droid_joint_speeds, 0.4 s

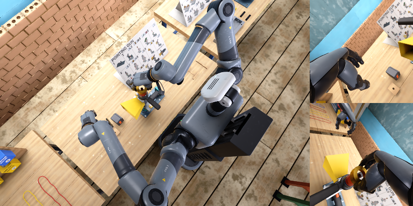R joints 126 57 -87 136 87 -59 80, 391 93 388, 1 -1 -100, 83 56 0, 48, tips 16 15 123, 26 79 124, 6 80 125, -14 43 56. L joints 32 135 -31 128 131 -36 -5, 471 369 334, 0 -1 -100, -94 34 0, 53, tips 16 -12 124, 27 -81 125, 6 -81 125, -13 -40 66. Torso joints 620. Base. Camera 111 330 1302, 18 -23 -96, -78 -63 0

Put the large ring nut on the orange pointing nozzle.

[-0.10, -0.08, -0.19, 0.10, -0.35, 0.08, 0.23, 0.65, 0.000, 0.000, 0.000, 0.000, 0.000, 0.000, 0.000, 0.000, 0.000, 0.000, 0.000, 0.000, 0.01, 0.01, 0.00, 0.00, 0.01, 0.00, 0.00, 0.45, 0.000, 0.000, 0.000, 0.000, 0.000, 0.000, 0.000, 0.000, 0.000, 0.000, 0.000, 0.000, -0.001, 0.000, 0.000, 0.000]
